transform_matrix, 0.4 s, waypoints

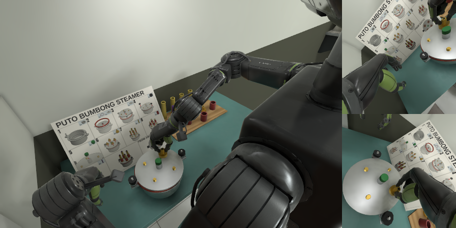R 390 110 939, 0 0 -100, 74 67 0, 4, tips 12 33 124, 18 59 125, 7 44 74, -10 41 66, -21 40 59. L 369 369 972, 0 0 -100, -93 36 0, 41, tips 15 -19 124, 23 -75 125, 6 -75 125, -10 -40 66, -22 -39 60. Base. Camera 11 356 1470, 61 -49 -62, -66 -75 -6
right matrix: -0.670 0.742 0.004 0.390 0.742 0.670 0.000 0.110 -0.003 0.003 -1.000 0.939; gripper: 0.004; thumb: 0.012 0.033 0.124; index: 0.018 0.059 0.125; middle: 0.007 0.044 0.074; ring: -0.010 0.041 0.066; little: -0.021 0.040 0.059
left matrix: -0.355 -0.935 0.002 0.369 -0.935 0.355 0.001 0.369 -0.002 -0.001 -1.000 0.972; gripper: 0.041; thumb: 0.015 -0.019 0.124; index: 0.023 -0.075 0.125; middle: 0.006 -0.075 0.125; ring: -0.010 -0.040 0.066; little: -0.022 -0.039 0.060
base: 0.000 0.000 0.000

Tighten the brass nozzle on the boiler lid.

right matrix: -0.661 0.750 0.000 0.390 0.750 0.661 -0.004 0.110 -0.003 -0.002 -1.000 0.940; gripper: 0.008; thumb: 0.017 0.029 0.124; index: 0.015 0.064 0.125; ring: -0.010 0.041 0.065; little: -0.021 0.040 0.058
left matrix: -0.355 -0.935 0.002 0.369 -0.935 0.355 0.003 0.368 -0.003 -0.001 -1.000 0.972; index: 0.023 -0.074 0.125; ring: -0.010 -0.040 0.065; little: -0.021 -0.039 0.060
base: 0.000 0.001 0.001
